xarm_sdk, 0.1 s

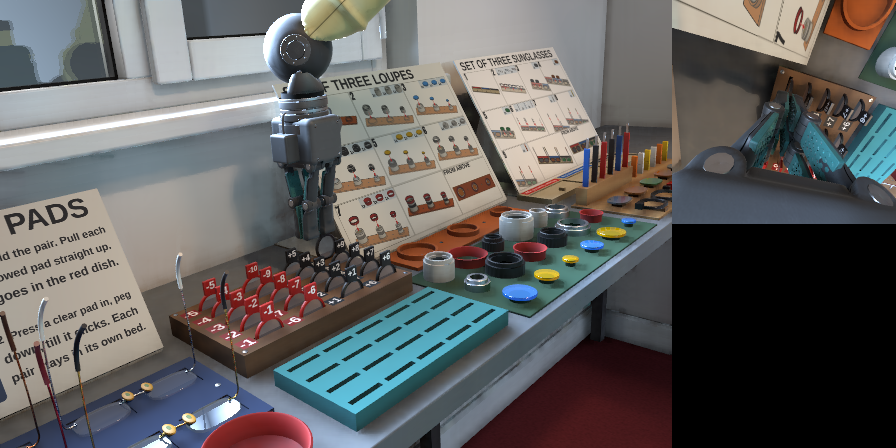R 729 -103 57, 0 0 -100, -99 10 0, 3. Camera 198 463 294, 63 -72 -30, -77 -64 -8
arm.set_servo_cartesian([728.8, -103.1, 57.4, -180.0, -0.1, -95.8])
arm.set_gripper_position(21)

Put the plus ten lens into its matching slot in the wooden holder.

arm.set_servo_cartesian([728.6, -103.1, 55.6, -179.9, 0.0, -95.8])
arm.set_gripper_position(0)
